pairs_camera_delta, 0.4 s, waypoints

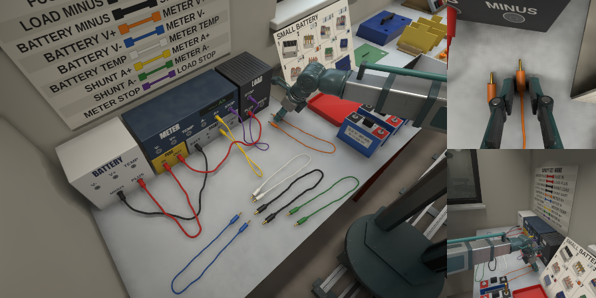R 221 -131 936, -21 38 90, 66 -62 42, 22. Base. Camera 700, -6 -60 -80

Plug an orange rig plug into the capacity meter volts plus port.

position x=+0 y=+1 z=+1 grip=-22 | base forward=+0 left=+0 turn_left=+0.0
